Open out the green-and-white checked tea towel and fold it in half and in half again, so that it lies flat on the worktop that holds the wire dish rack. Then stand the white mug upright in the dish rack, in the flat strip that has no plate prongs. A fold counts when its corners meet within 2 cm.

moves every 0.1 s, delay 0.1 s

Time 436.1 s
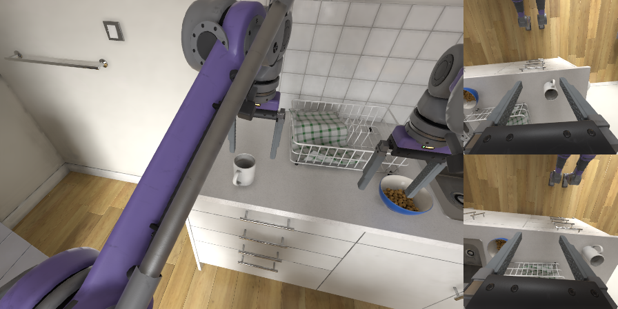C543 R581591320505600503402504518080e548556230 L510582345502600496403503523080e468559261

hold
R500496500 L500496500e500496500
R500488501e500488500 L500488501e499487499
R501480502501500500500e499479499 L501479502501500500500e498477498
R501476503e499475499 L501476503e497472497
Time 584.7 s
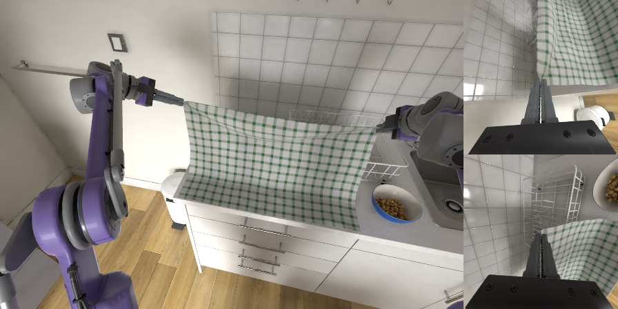C543 R614601388508565575490576435002e557558250 L453601418575550543486575436002e446572295

R499525500 L500525500
R499525498 L500525499499501500500
R500524498 L500524498499501499500
R500524498 L500524497500501499500
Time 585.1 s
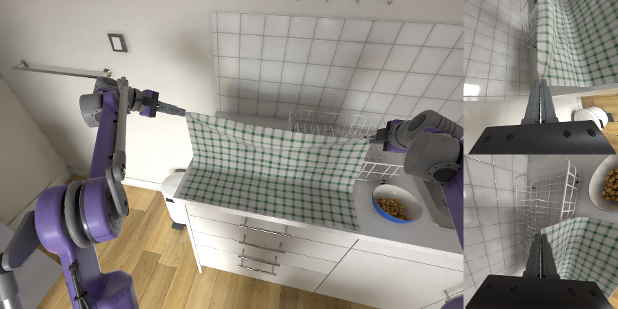C543 R614612388508566575490575435002e557559251 L453612419576551541486574435002e445573296

R500523497 L499523496500502499500
R500522496 L499522494500502499500
R499521493501500500500 L498521491501501499500
R498520489 L497520488501501499500
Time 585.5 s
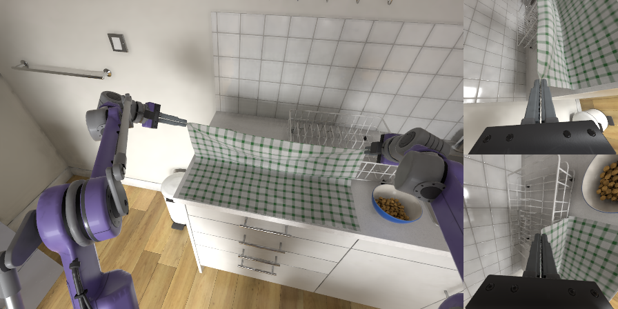C543 R614622387508566575490575435002e558559252 L453623417578549540486575435002e445574297

R497519486501500500500 L496519486501501499500
R497519485501500500500 L496519486501501499500
R497520485502500500500 L497520486502501499500
R497521486503500499500 L497520486502501499500
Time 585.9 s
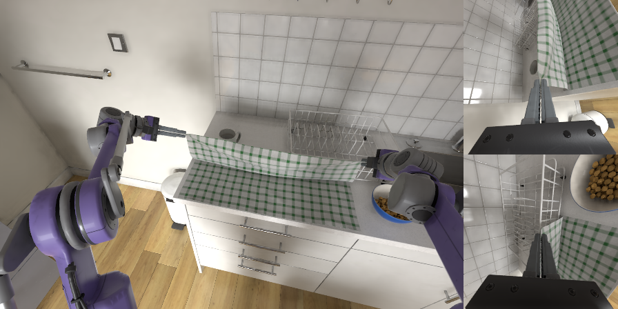C543 R613631381508564576490576436002e557558249 L452631412579547540487576437002e444572295

R497521486503500499500 L497520485502502499500
R496520485503500499500 L497520484503502498500
R496519485503500499500 L496520484503501498500
R496518484503500500500 L496520483503501499500
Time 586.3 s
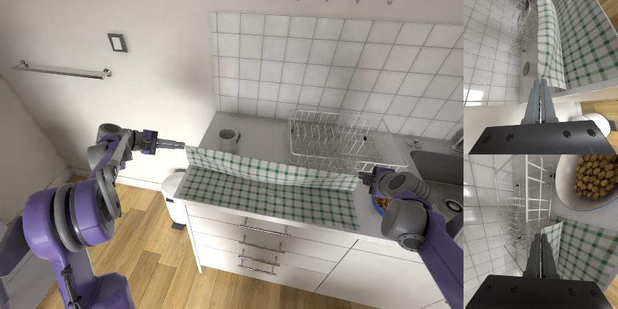C543 R611640375509561579491580440002e556558247 L451640405581543540487579440002e443572294

R496518483503500500500 L496519482503501499500
R496519483503500499500 L496519482503501499500
R497518483503500499500 L496519482503501499500
R497518483503500499500 L497518483504501498500
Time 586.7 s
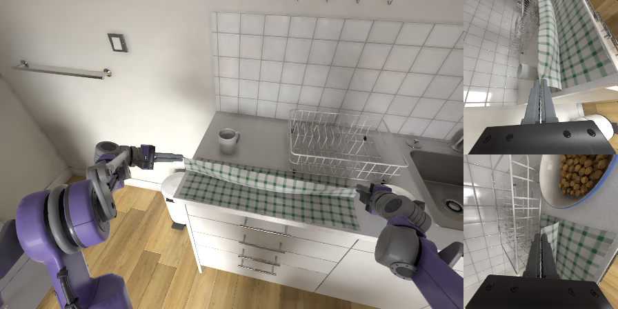C543 R610648368510557582491582444002e556557247 L449649398582540541488582444002e442572293

R497517484504500499500 L497517484504501498500
R497517485504500499500 L496517484503502499500
R497516485503500499500 L496517484503502499500
R496516485503500499500 L496516484503501499500
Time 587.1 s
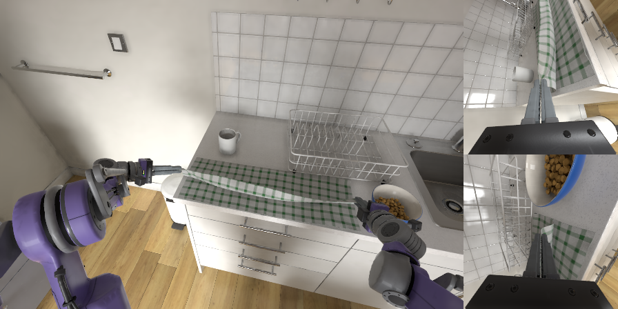C543 R608655360510552585493586449002e558558248 L448657391584536542489585449002e439573294

R496514487503500500500 L496514485503501499500
R497512489503500500500 L497512487503501499500
R499509491 L498509490502501499500
R500506494501500500500 L499507493501501499500
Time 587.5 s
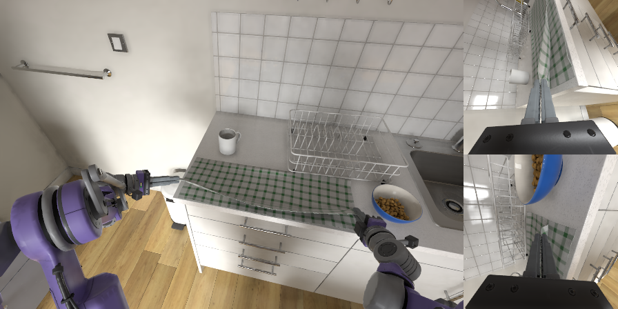C543 R607661355511547587493588453002e560559252 L446663384585532542490588453002e436575295

R499503497
L500501499501500500500
R500500500
hold
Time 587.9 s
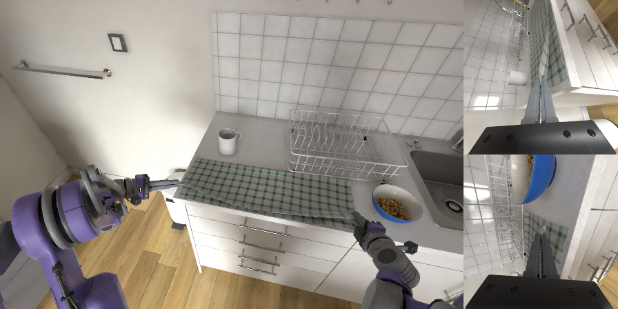C543 R607663353511547588493588454002e561560253 L446665383585531542490588454002e435576296

hold
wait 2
R500502500501500499500 L500503499501500499500
R499505500502500499500 L499506497503500499500
R499507500502500500500 L498509497504500499500
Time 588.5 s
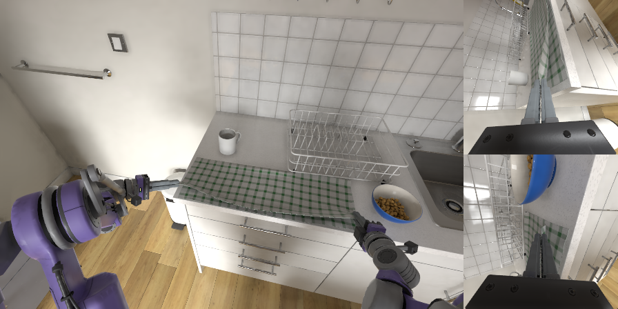C543 R607663353511546588493589454002e562560253 L446665382585531542491589455002e435576296

R499508499502500500500 L498510496505500499500
R498508499503500499500 L498510495506500499500
R497507499503500499500 L498509495506500499500
R497506500502500499500 L497506496505500499500
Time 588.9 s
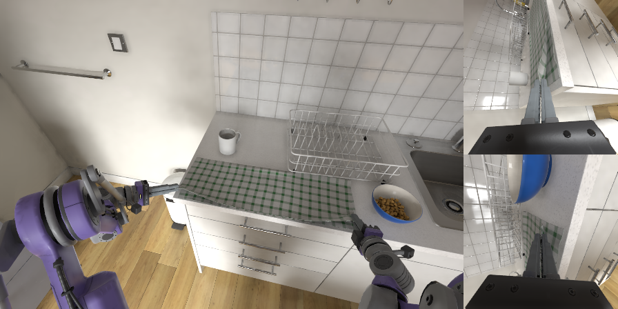C543 R606667352511543590494590458002e565563258 L445670381586526545492592461002e432579298

R497504499502500500500 L496504497504500499500
R495502498 L495503498
R494501498 L494502498
R494501498 L494501498
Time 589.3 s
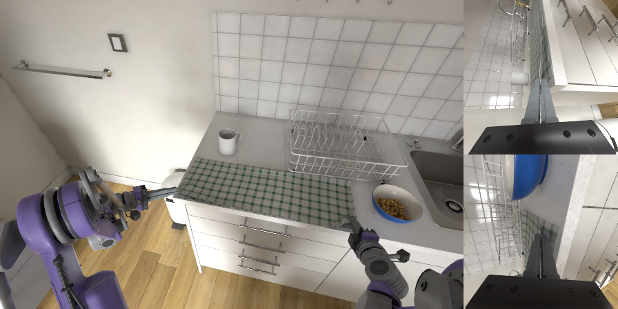C543 R605669352512540591494591460002e567564261 L444672379586523546493594466002e430582300

R494500499 L494501499
R494500499 L494500499
R494500499 L494500499
R495500499 L494501498
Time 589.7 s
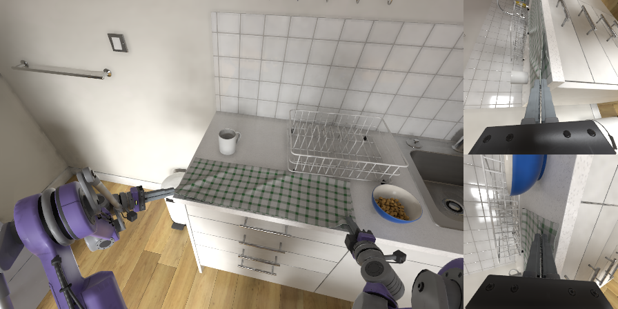C543 R602669351512540591494591460002e566564261 L441672379586523546493594466002e429582300

R495500499 L495501499
R495500499 L495500499
R496500500 L496500499
R497500500 L497500500
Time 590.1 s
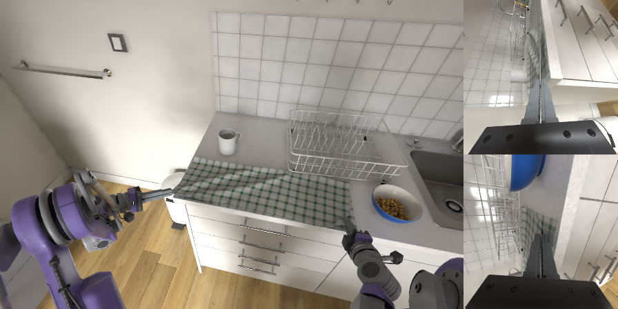C543 R600669351512540591494591460002e565564261 L439672378586523546493594466002e428583300

R498500500 L498500500
hold
hold
hold
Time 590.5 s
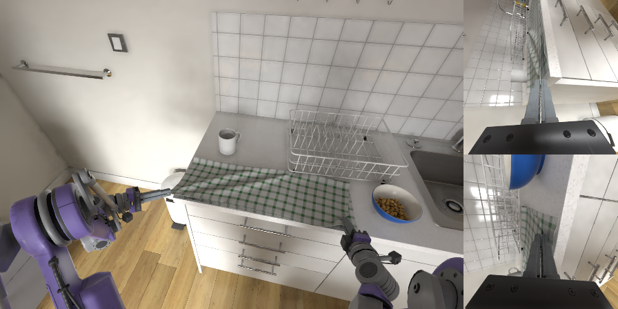C543 R599669351512541591494591460002e565564261 L438672378586523546493594466002e427583299

hold
R501497501 L502497502
R504494503499500500500 L504493504498500501500
R506490505498500500500 L506489506497500501500
R508487506498500500500 L508487507496500501500
R509484507498500501500 L509484508495499501500
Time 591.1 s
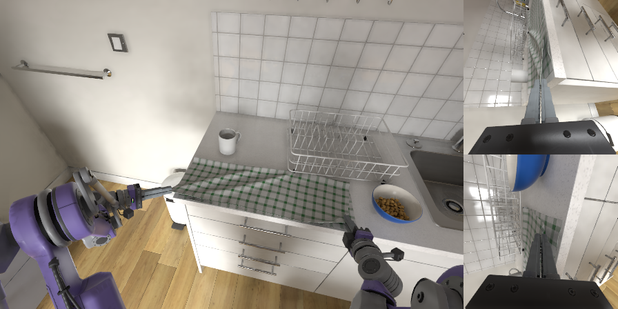C543 R600666352511542590494591458002e563562258 L440670379586525545492593464002e429580298

R510481508497500501500 L508481509495499501500
R509480508497500500500 L509480509495499501500
R507480508498500500500 L508479509495499501500
R506480508498500501500 L507478509495499502500
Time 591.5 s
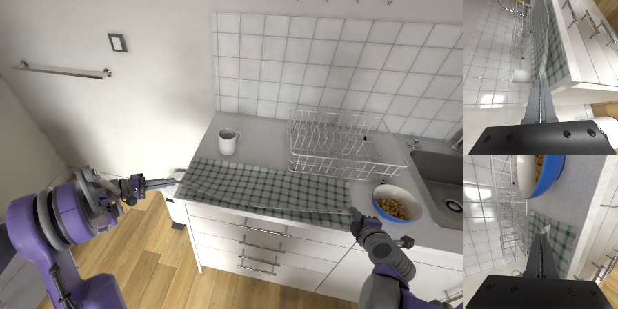C543 R604659356511546588494589454002e558558249 L443662383585530544491590457002e435575295

R506479508497500501500 L506476509495500502500
R505478509496500501500 L505476511495499501500
R504477510495500501500 L504475512495498501500
R504475509495500501500 L505473512495498502500
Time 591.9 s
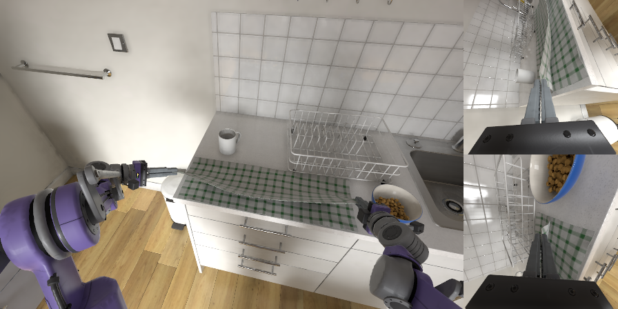C543 R607650359510551585493586449002e554556243 L446652387584535542489586450002e440570290

R504474509496500501500 L506471512496499502500
R504474509496500501500 L505471513496499502500
R504473509495500501500 L503471514495498502500
R503472507495500501500 L502470511495498502500
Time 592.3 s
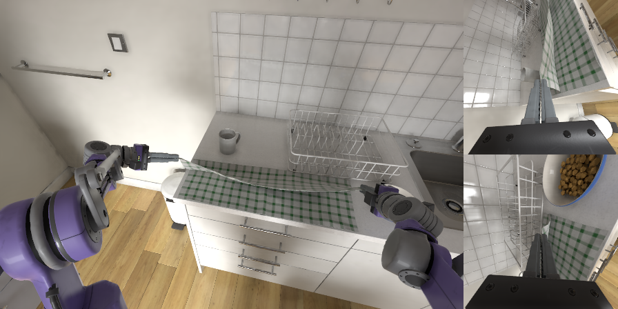C543 R608639363509557581491582443002e551555238 L448639392582541541488582444002e444567286

R502472504495500501500 L501469507495499502500
R501472502497500501500 L501469503497499501500
R500471501498500501500 L500469500498499501500
R499470499 L499468498500499501500
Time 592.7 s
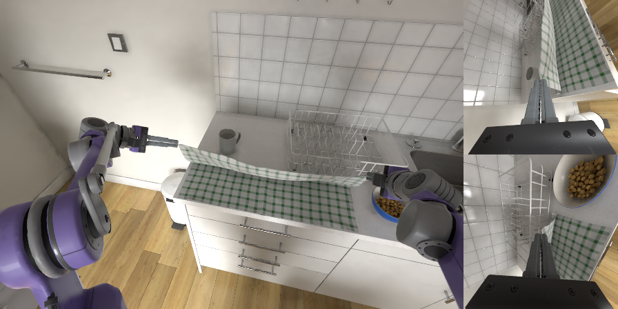C543 R609626366508563577490578438002e549555235 L449626396580546539487577438002e447564283

R499469499 L499467498
R499468498 L498467498500499500500
R499468497 L498468498500499500500
R499468497 L498469497500499501500
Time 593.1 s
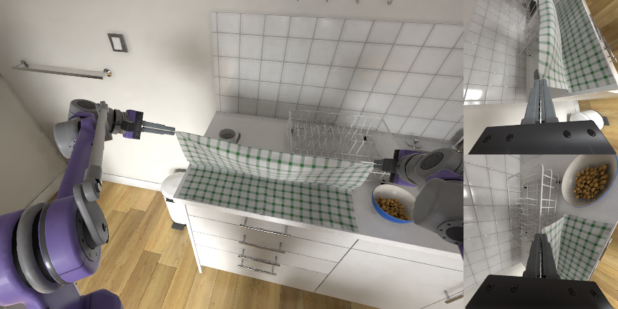C543 R609613365508564576490577437002e547555231 L448612395579547540486577437002e448562278

R499469496 L499470495
R499471495 L499472494501499500500
R499473494501500500500 L499473493
R498475492 L498474491
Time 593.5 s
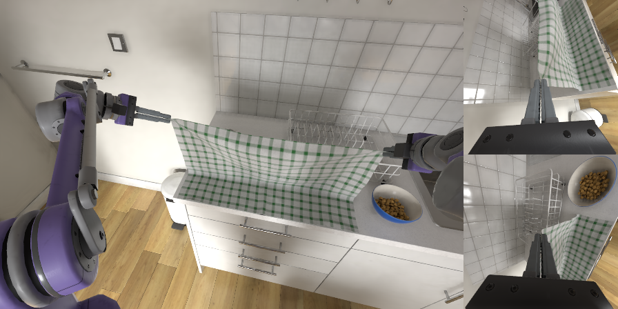C543 R609599363508564576490577437002e545555228 L448599393578548541486577437002e450560275

R497476490502501499500 L497475490501500500500
R496477488 L496476488
R494478487501500500500 L495478487501500499500
R494480487 L494480487501500499500
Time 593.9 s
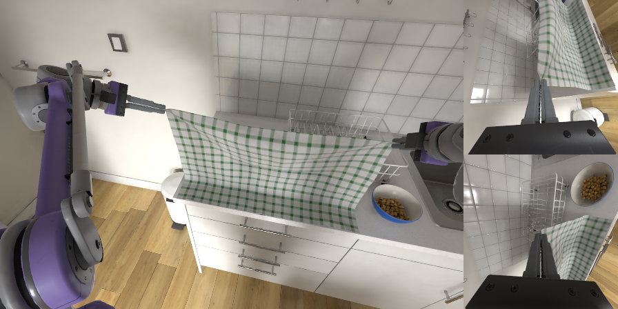C543 R608590360509562578490578438002e543555224 L447589389577547542486578438002e451559271

R494482488501500500500 L494482489
R494484490 L493484491501500500500
R494486491 L493486492
R493487493 L493487493
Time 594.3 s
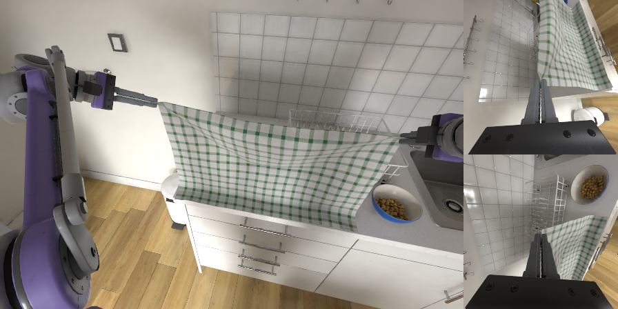C543 R605581354509561578490579439002e540555220 L444580384578546543487579440002e451558268

R491488495 L492489494
R491490496 L491491496
R491493497 L492494498
R492496499 L493497499
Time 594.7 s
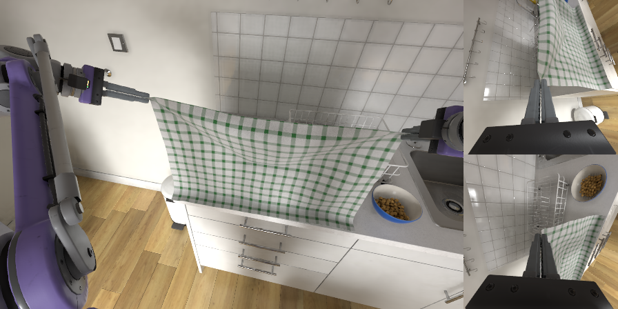C543 R601576351509561578490579439002e539555217 L440575381578546543487579440002e451558268

R492499501 L493499500
R493500501 L493499501
R494500501 L494500501
R496500501 L496500501
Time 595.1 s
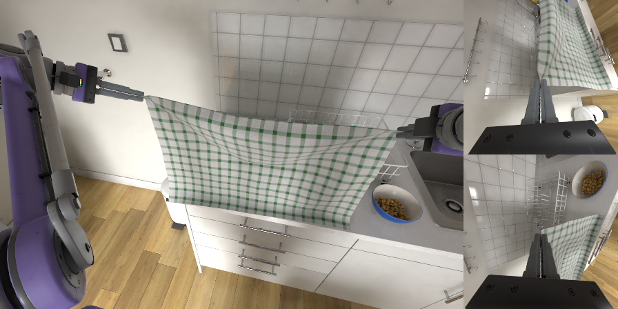C543 R598575351509561578490579439002e538556216 L437574381578546543487579440002e449559269

R497500501 L497500501
hold
R499500500
hold
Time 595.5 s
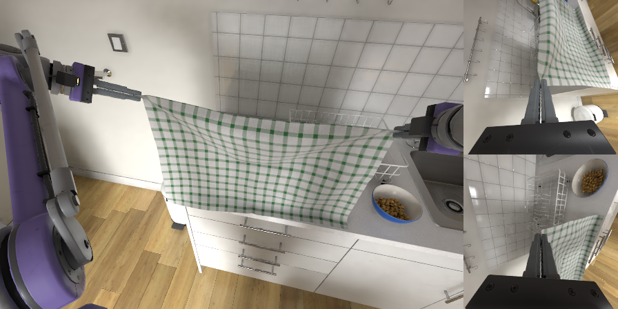C543 R597575351509561578490579439002e539556215 L436574381578546543487579440002e449559270

hold
hold
hold
hold
hold
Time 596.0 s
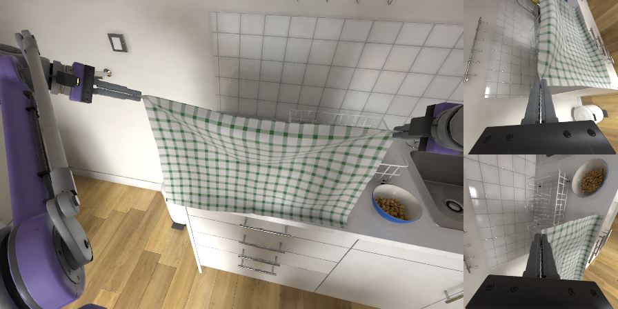C543 R596575351509561579490579439002e539556215 L436574381578546543487579440002e449559270

hold
R501501502 L501501503
R502502505 L502502508
R502503509 L503503512
R502504512 L503503514499500500500
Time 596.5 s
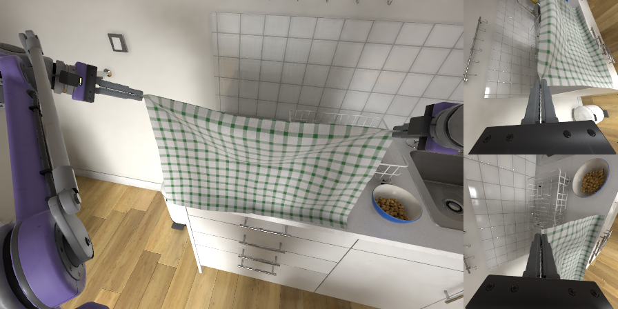C543 R597575353509561579490579440002e539556216 L436574383578546543487579440002e448559271

R503505513499500500500 L503504516
R503506513 L503505517
R503506514 L504506518
R503506515 L504506518
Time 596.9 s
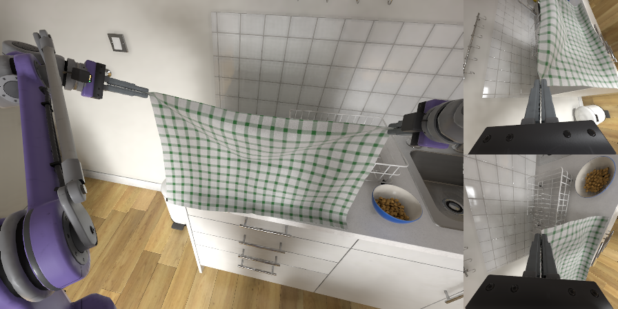C543 R598578358509562578490578439002e542555220 L438576390578546543487578439002e446562276

R503507514499500500500 L504506518499500500500
R503508514 L504506517
R503508515 L504507517
R503508516499500500500 L504507517499499500500
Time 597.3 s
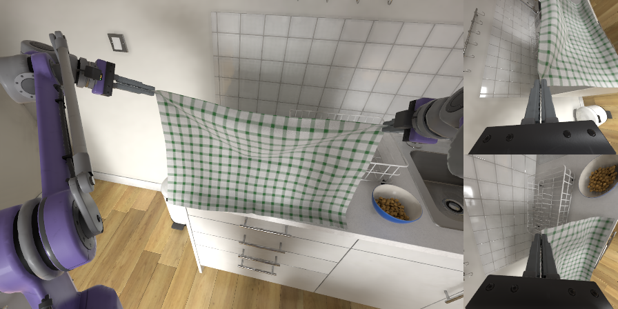C543 R599581365509563577490578438002e544555225 L440579398578546542487578439002e444565282

R504509516 L503507517
R504509517 L503507516
R503509516 L503507515
R502508513499500501500 L503507513499500501500
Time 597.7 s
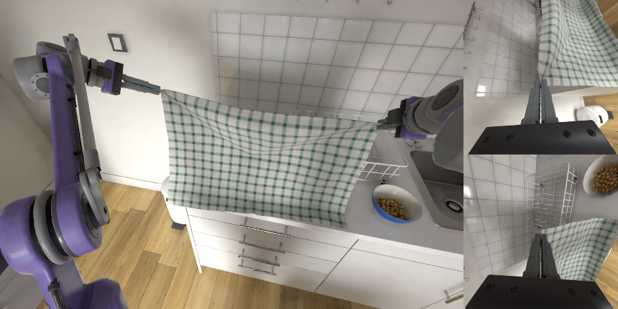C543 R600584371509563577490577438002e547555231 L441582404578547542487577438002e442568288

R502506509 L502505510
R502504507 L501503507
hold
hold
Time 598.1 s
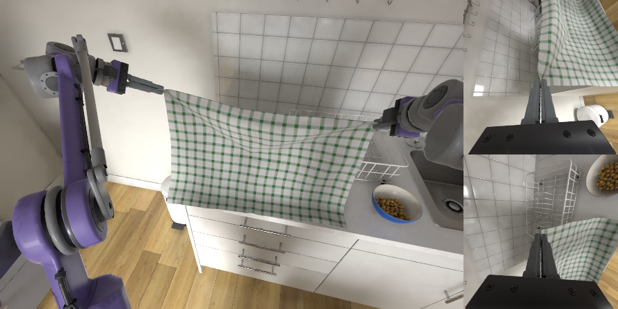C543 R601587376508564576490577437002e549555236 L442584409577548542486577437002e441571293

hold
L500500500
hold
hold
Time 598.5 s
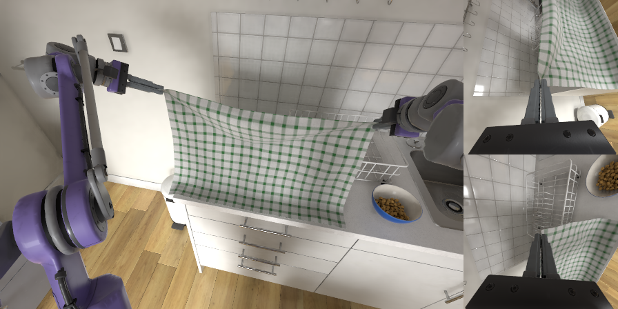C543 R601587376508564577490577437002e549555236 L442584409577548542486577437002e441572293

hold
hold
hold
hold
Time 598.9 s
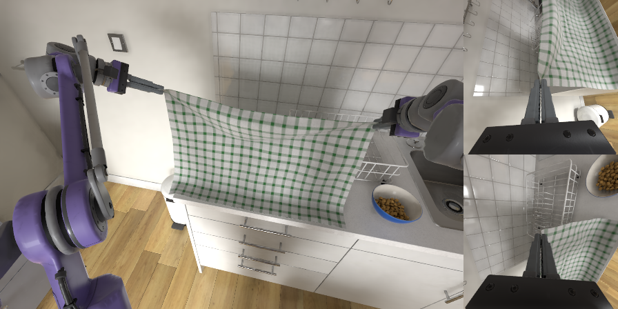C543 R601587376508564576490577437002e549555236 L442584409577548542486577437002e441572293

hold
hold
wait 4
R501503503 L500503502
R502506506 L501507504
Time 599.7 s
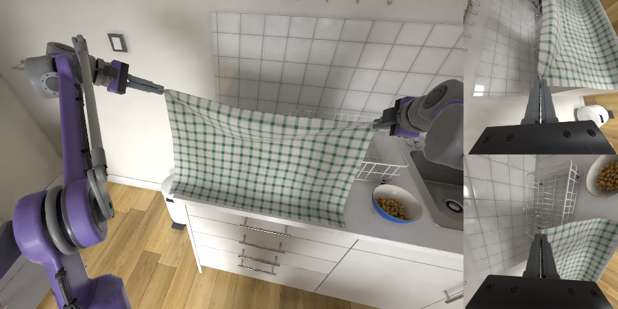C543 R601587376508564577490577437002e549555236 L442584409577548542486577437002e441572293

R503509509 L502511507
R503511511 L503513509
R503513511 L503516509
R504515511 L503517509
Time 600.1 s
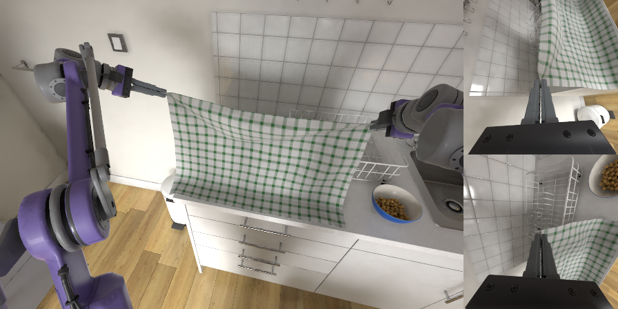C543 R602591380508564577490577437002e551555239 L443589412577548542486577437002e441573294

R504516511 L503517509
R503517511499500500500 L503518510499500500500
R503517511498500500500 L503519509498500500500
R503518510498500500500 L503518508498500501500
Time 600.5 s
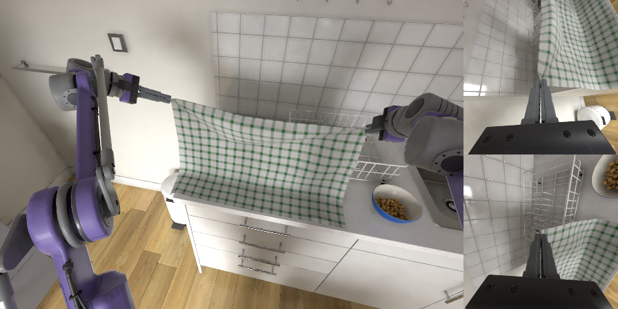C543 R604597384508564576490577437002e553556243 L444596416577548541487576437002e441574297

R503518508 L503519507
R502519507498500501500 L503519506498500500500
R502519505 L502521503
R501520503 L501522502
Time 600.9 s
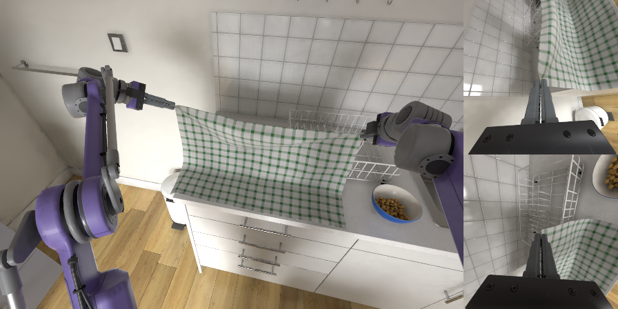C543 R605606389508566574489575435002e554558248 L445605419577549540486575435002e441577299

R501521501 L501522501500500501500
R501521500 L501522500
R501522500 L501523500
R501522500 L500524500
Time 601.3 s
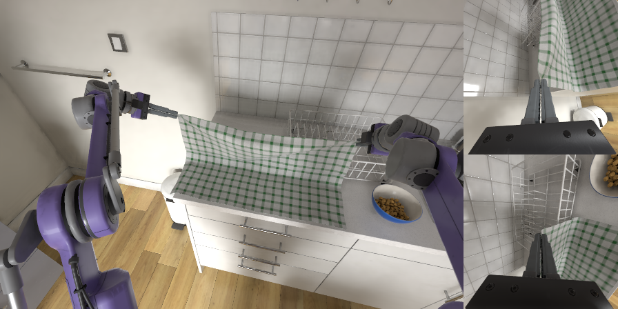C543 R605616389508566574489575435002e555558250 L446615419577550540486575435002e441577299

R501521499500500500500 L499523499500501500500
R500520496 L498521496500501499500
R499520492501500499500 L498520491501501499500
R498520488 L498520487501501499500
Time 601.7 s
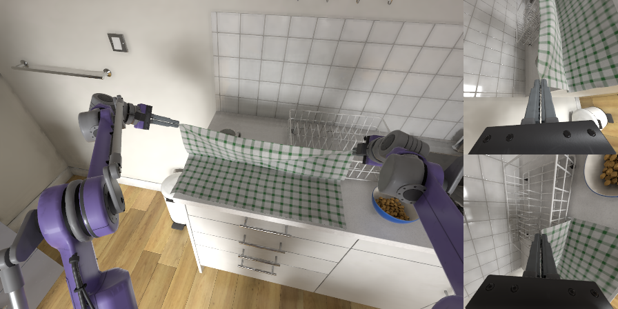C543 R606625388508566575489575435002e556559251 L445625418578549540486575435002e441577300

R497520485501500500500 L497520485501501499500
R497520484501500500500 L496520485501501499500
R497520485502500500500 L496520485501501499500
R498519487502500500500 L497520485502502499500
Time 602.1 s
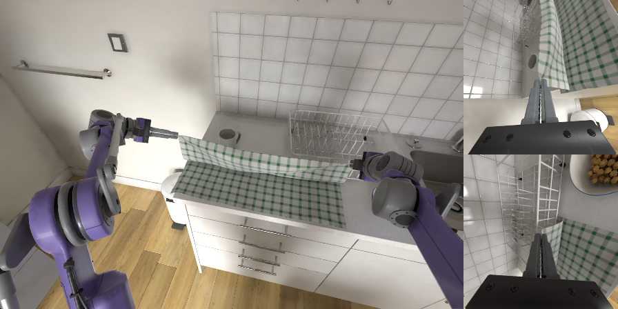C543 R604634382509564577490577437002e555558249 L444634412579546540487577437002e441575297

R499518487503500499500 L498519485502502499500
R498518485503500499500 L498519485503501498500
R497518484503500499500 L497519485503501498500
R497518485503500499500 L497519485503501499500
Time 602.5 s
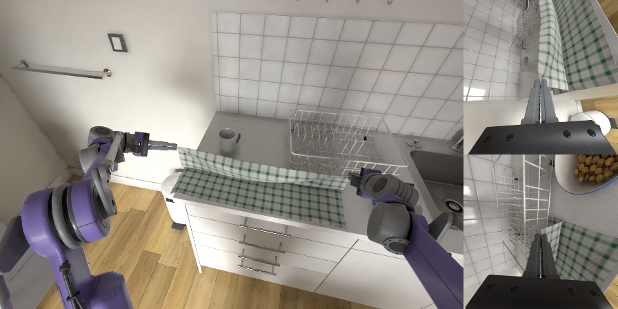C543 R604642376509560580491580441002e555557247 L443642406581542540488580441002e440574296

R497519485503500500500 L497518485503501499500
R497518485503500500500 L497518484502501499500
R497517486503500499500 L497517485503501499500
R497516486503500499500 L496517486503501499500
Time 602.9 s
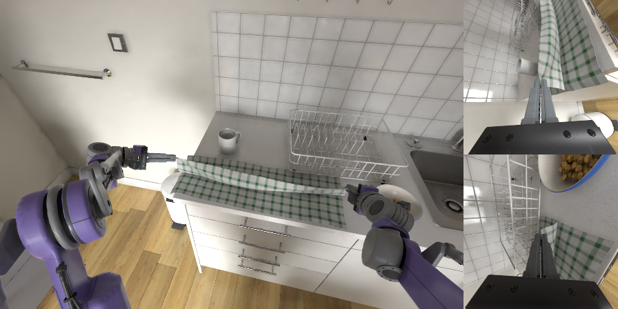C543 R602649369510555583491583445002e555557247 L442650399582539541488583445002e438574295

R497516486503500499500 L495517486503501499500
R497516486503500499500 L495517485503502498500
R496515486503500499500 L497516485503502498500
R496514487503500500500 L497515486503501499500
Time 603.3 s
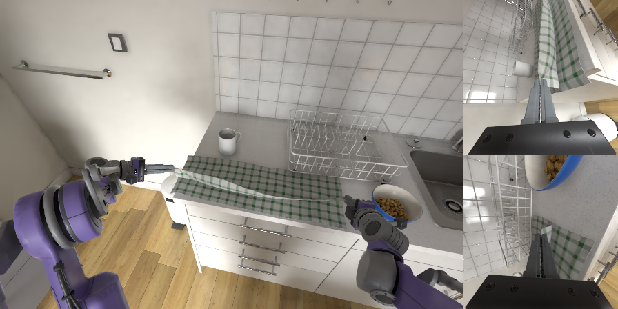C543 R601656363511551585493586449002e556558249 L440658393584535542489586449002e436576296

R497512488503500500500 L497514487503501499500
R497511490502500499500 L498512489503501499500
R497508492502500499500 L499509492502501499500
R498506494 L499506494
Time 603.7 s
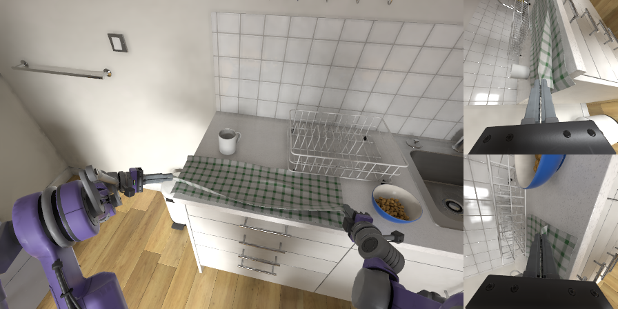C543 R600661358511548587493588453002e558559252 L439663388585532542490588453002e433578297

L499503496501500500500
R500501499
L500500500
hold
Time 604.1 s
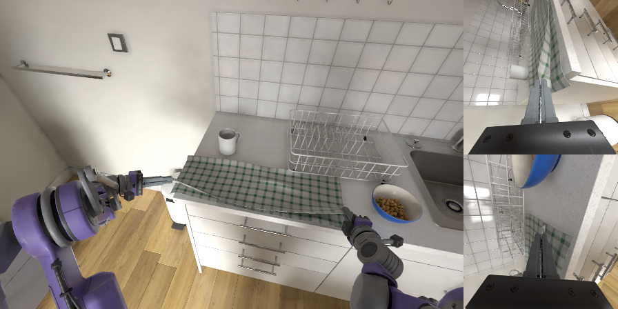C543 R599663357511547588493588453002e559559253 L439665387585531542490588454002e432578298

L500499501
R501497503 L501496503499500500500
R502493506499500500500 L502491506
R503489510498500501500 L503486511498499501500
R503486513497500501500 L504483515497499501500
